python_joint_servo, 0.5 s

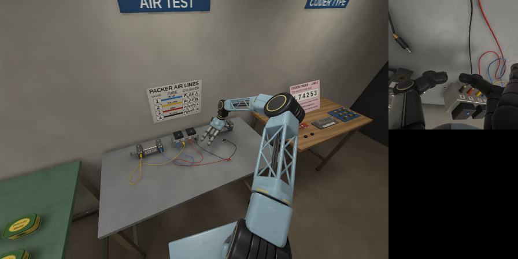R joints 44 65 46 76 -30 61 -127, 809 -181 97, -7 28 -96, -60 75 26, 23, tips 0 -24 158, 30 125 157, 0 22 160, -30 125 157. Torso joints 605. Base. Camera 22 181 915, 73 -19 -65, -26 -97 0
arm.servo_j([0.762, 1.140, 0.797, 1.324, -0.528, 1.073, -2.213])
arm.gripper.move(0.023)
arm.move_thumb(0.000, -0.024, 0.158)
arm.move_index(0.030, 0.125, 0.157)
arm.move_middle(0.000, 0.022, 0.160)
arm.move_ring(-0.030, 0.125, 0.157)
torso.move(0.605)
base.move(0.000, 0.000, 0.000)

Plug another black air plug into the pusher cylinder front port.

arm.servo_j([0.804, 1.182, 0.803, 1.256, -0.689, 1.076, -2.544])
arm.move_ring(-0.030, 0.124, 0.157)
